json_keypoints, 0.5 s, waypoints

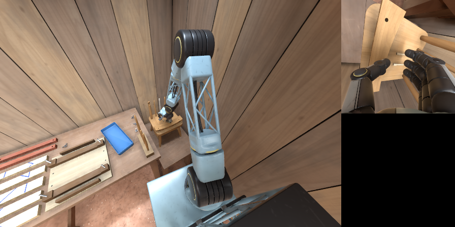R 688 -34 346, 40 8 -91, 83 40 40, 35, tips 0 -33 176, 30 25 178, 0 26 178, -30 26 178. Camera 14 174 1161, 63 -25 -73, -37 -93 0
{"arm": {"points": [639.4, -43.5, 455.6, 664.7, -44.5, 335.1, 710.4, -22.7, 357.1], "thumb": [0.0, -32.6, 176.2], "index": [30.3, 25.4, 178.4], "middle": [0.0, 25.9, 178.3], "ring": [-30.3, 26.2, 177.9]}}

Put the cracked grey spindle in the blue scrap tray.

{"arm": {"points": [635.3, -48.1, 452.9, 705.7, -48.6, 353.7, 727.2, -23.8, 376.9], "thumb": [0.0, -19.9, 172.6], "index": [30.3, 18.0, 176.2], "middle": [0.0, 17.5, 176.3], "ring": [-30.3, 18.8, 176.0]}}
